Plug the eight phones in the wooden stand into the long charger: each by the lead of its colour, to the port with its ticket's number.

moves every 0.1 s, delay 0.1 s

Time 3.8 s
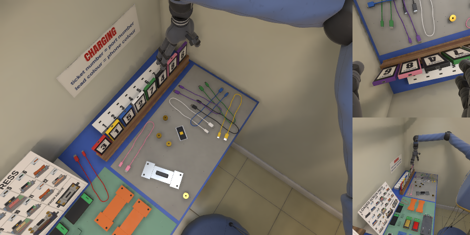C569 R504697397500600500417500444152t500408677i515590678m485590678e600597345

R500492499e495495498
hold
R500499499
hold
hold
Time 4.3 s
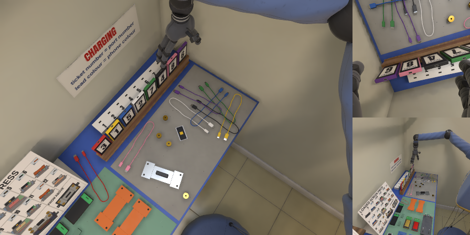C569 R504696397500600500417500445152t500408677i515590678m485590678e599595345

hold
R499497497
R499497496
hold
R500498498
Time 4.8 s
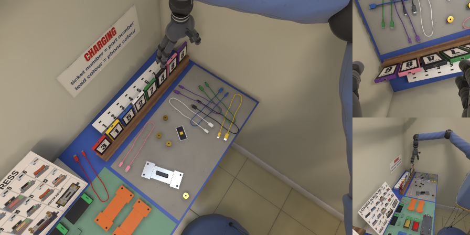C569 R504695397500600500417500444152t500408677i515590678m485590678e599595345

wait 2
B498500502
B491500509
B481499519
B470497530
B460496540
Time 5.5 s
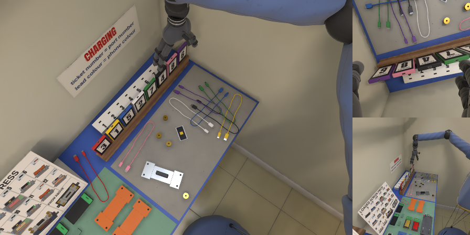C569 R498696390500600499419500441152t500408677i515590678m485590678e595595340

B451496548
B444495555
B438494561
B435493565
B434493566
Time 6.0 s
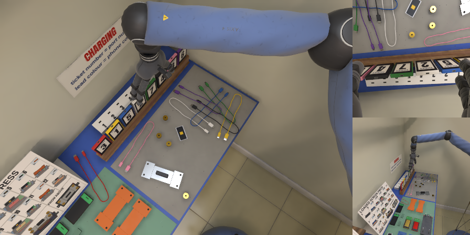C569 R475695349500600500432500426152t500408677i515590678m485590678e579595319

B433493566
B435493564
B440494560
B445495554
B453496546
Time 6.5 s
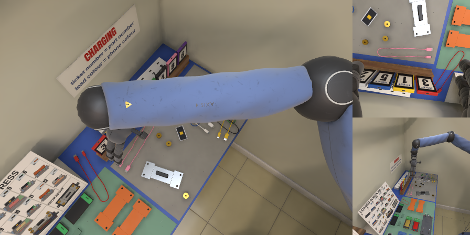C569 R459695297500600500451500413152t500408677i515590678m485590678e566595292

B462497538
B473498527
B483499517
B493499508
B500499510
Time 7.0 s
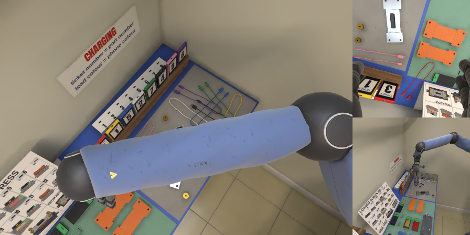C569 R455695272500600500461500408152t500408677i515590678m485590678e562595281

B502499521
B503498535
B504497547
B504497557
B505497566
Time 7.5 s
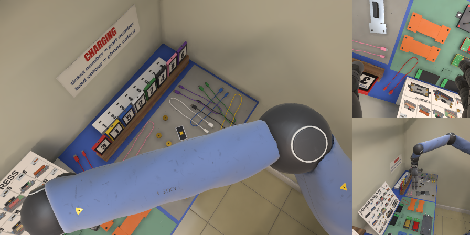C569 R436695250500600500473500404152t500408677i515590678m485590678e539595270

B505496572
B505496576
B506496576
B506496573
B505497567
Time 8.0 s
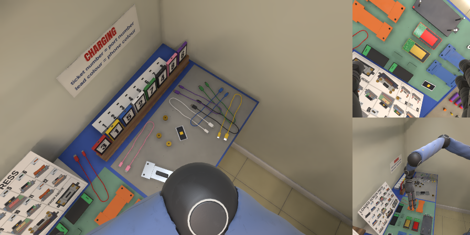C569 R406695195500600500499500400152t500408677i515590678m485590678e499595241

B504498559
B503498549
B502498536
B501499522
B501499510
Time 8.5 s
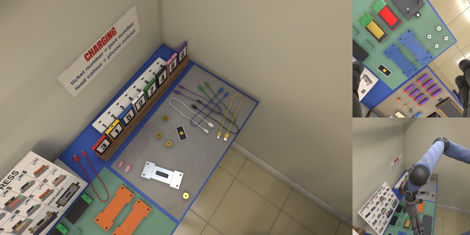C569 R395695153500600500517500402152t500408677i515590678m485590678e480595219

hold
hold
hold
hold
R501499499 B500500500
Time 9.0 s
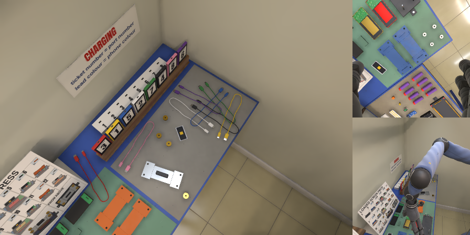C569 R394695151500600500519500402152t500408677i515590678m485590678e479595218

R501503500e498508497
R502510500e498515497
R502518499e498523497
R501523499e497527498
R501526499e497528498
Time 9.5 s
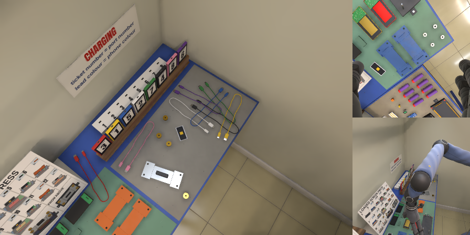C569 R394701151500600500519500402152t500408677i515590678m485590678e479603218

R502523499e497527498
R502521499e498526498
R502519499e498525498
R502520499e498525497
R501520499e498525497
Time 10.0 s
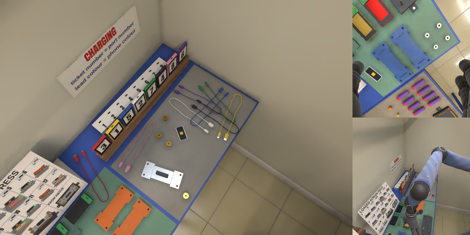C569 R394715151500600500519500402152t500408677i515590678m485590678e479615219

R501519499e498525497
R501513499e499521497
R501506500e499513497
hold
R502498499
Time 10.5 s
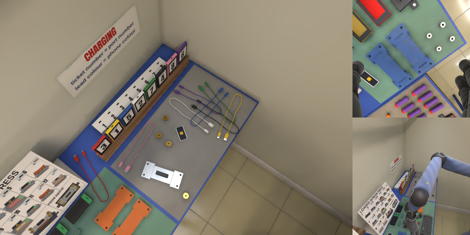C569 R394722151500600500518500402152t500408677i515590678m485590678e479622218

hold
hold
hold
hold
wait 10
R502499501500499500500
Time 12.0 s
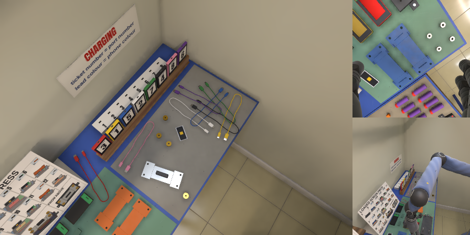C569 R394722151500600500519500402152t500408677i515590678m485590678e479622218

R502500502
R502500503499499500500
R502500504499498500500
R502500505499497501500
R502500506499497501500e499508507
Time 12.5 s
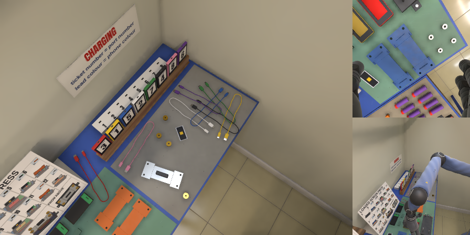C569 R394723153500600499522499402152t500408677i515590678m485590678e480623221

R503500507499497500500e500509508
R503501507499496500500e501508509
R503500508499496501500e501508511
R504500510499496501500
R504501511498495501500
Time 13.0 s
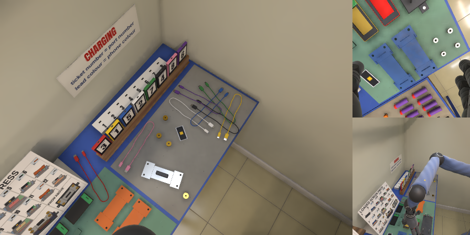C569 R395724158499600497529497404152t500408677i515590678m485590678e482625228

R504501512498494501500
R504501512498494501500e503511515
R504501513498494501500e503513516
R504502514498494501500e505512518
R505502515498493502500e506512520
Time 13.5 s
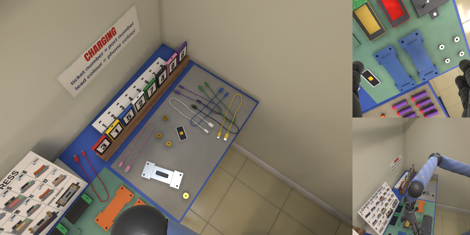C569 R397726165498600492540494408152t500408677i515590678m485590678e485629238

R505502516498493502500e507512520
R506502517498493502500e508512521
R506501517498493502500e509512522
R506501518497492503500e510512523
R506501520497492503500e511514524
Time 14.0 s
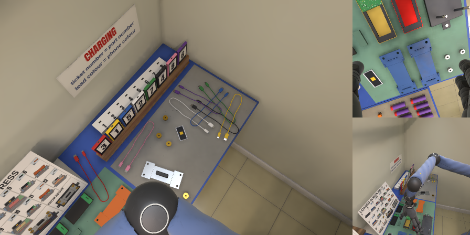C569 R399727175495599488552492415152t500408677i515590678m485590678e491634250

R507501521498492503500e512514524
R508500521498491504500e513513524
R509501521498491504500e515514525
R509501522498492504500e516514525
R509500523498491504500e517514525
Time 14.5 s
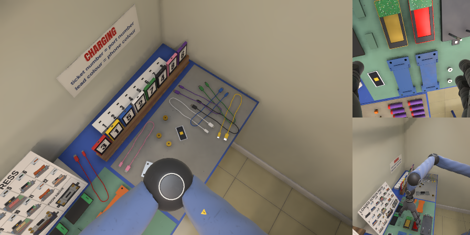C569 R403729186490598483566493425152t500408677i515590678m485590678e499641264

R509499523499491505500e519515526
R510500524499491506500e520516526
R510499524499491506500e521517526
R511498525499491506500
R512498526499491506500
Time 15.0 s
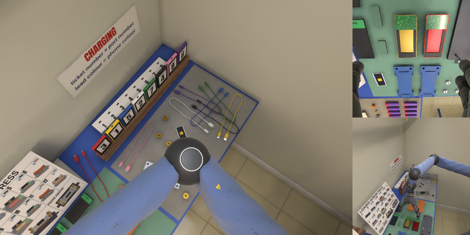C569 R407729200483596479578500438152t500408677i515590678m485590678e511648279

R513498527500490506500e527515526
R513498528500490507500e527518525
R514498528501491507500e529517525
R515497528501491508500e531516524
R516496528502491508500
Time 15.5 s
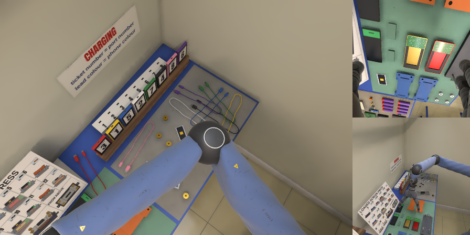C569 R414729215475594476588511453152t500408677i515590678m485590678e527655292

R516495529502491508500
R517495529502491508500
R518496530503492508500
R519495530504492508500
R519494530504492508500
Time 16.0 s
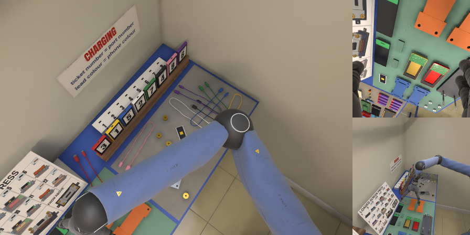C569 R423727231465591476591527469152t500408677i515590678m485590678e547662304

R520493529505492509500
R521493530506492509500
R523493530506492508500
R523492530506493508500
R524492529507493508500
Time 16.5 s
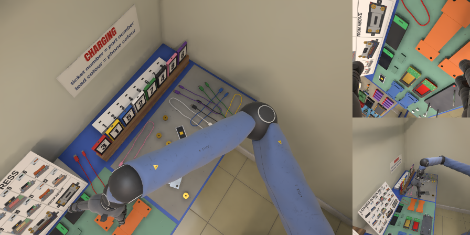C569 R433724248454586479589544486152t500408677i515590678m485590678e568669312

R525492529508493508500
R525491528508493507500e542509509
R526491528509494507500e543507507
R527491527509494507500e544506506
R528491527510494507500
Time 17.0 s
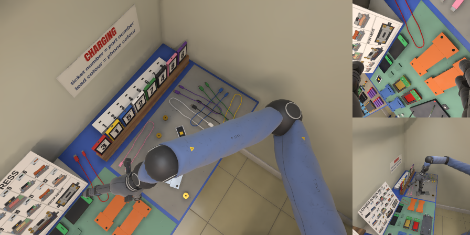C569 R447720264444582486582557505152t500408677i515590678m485590678e591674316

R528490527510495507500
R528489525510495506500
R529490525511495506500
R530490523511495505500
R530489522511496505500
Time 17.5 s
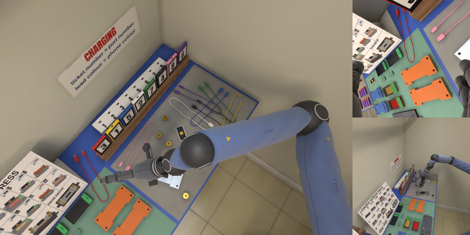C569 R462715278436577496574563525152t500408677i515590678m485590678e614678316

R529489521512496505500
R530488520512496504500
R531489520512496503500
R530489518512496503500
R530489517512497503500e539500490
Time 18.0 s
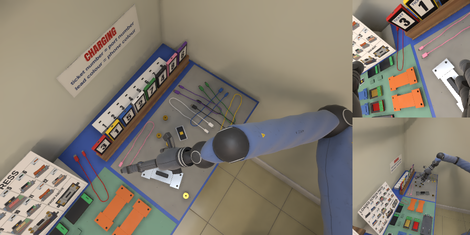C569 R478710290430571508567560544152t500408677i515590678m485590678e635680312

R530489516512497502500e540500490
R529489515512497502500e539501489
R528489514512498502500
R528488512511498501500
R528489511511498500500
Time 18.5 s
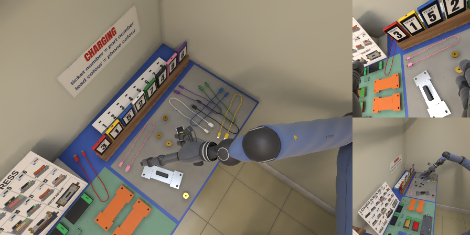C569 R493704299427566519562551560152t500408677i515590678m485590678e655680306

R527489511512498500500
R526490510512498500500
R525490508511499500500
R524490507510499500500e528500486
R523491507510499499500e526498486
